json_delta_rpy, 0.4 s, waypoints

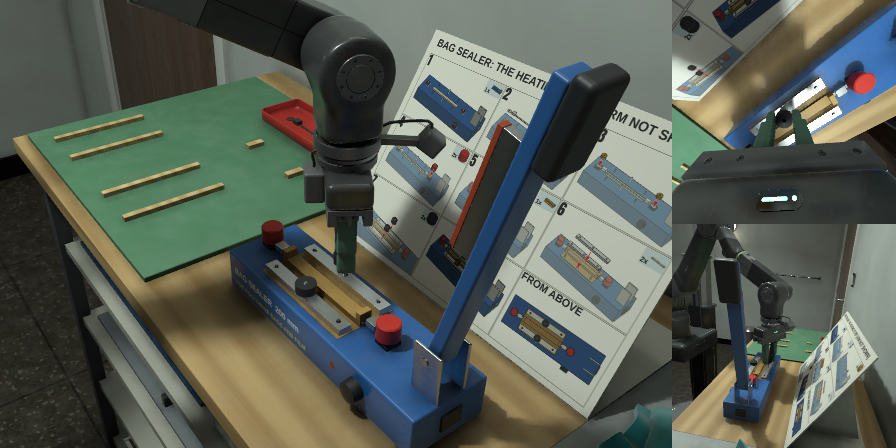R 268 559 95, 0 0 -100, 88 -48 0, 23. Base. Camera 816 198 571, -70 45 -55, 53 85 1

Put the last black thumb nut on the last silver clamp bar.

{"arm": {"position": {"x": 0.2, "y": 0.6, "z": -1.6}, "rotation": {"roll": 0.1, "pitch": 0.0, "yaw": -0.5}, "grip": 0.00}, "base": {"forward": 0.7, "left": 0.9, "turn_left": 0.0}}
